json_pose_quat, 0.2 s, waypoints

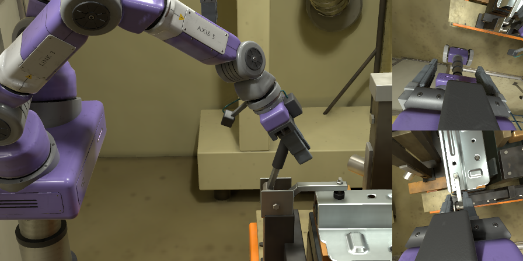R 598 -151 1099, 52 0 -85, 0 -100 0, 26. L 422 74 1290, 0 0 -100, 0 -100 0, 94. Camera 471 -1254 1744, -6 88 -47, 100 4 -5
{"right": {"position": [0.598, -0.151, 1.099], "rotation": [0.000, -0.962, -0.002, -0.273], "gripper": 0.026}, "left": {"position": [0.422, 0.074, 1.290], "rotation": [0.000, 1.000, 0.000, 0.001], "gripper": 0.094}}

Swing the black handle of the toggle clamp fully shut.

{"right": {"position": [0.606, -0.151, 1.093], "rotation": [-0.002, -0.965, 0.002, -0.263], "gripper": 0.017}, "left": {"position": [0.423, 0.074, 1.289], "rotation": [0.000, 1.000, 0.000, 0.000]}}
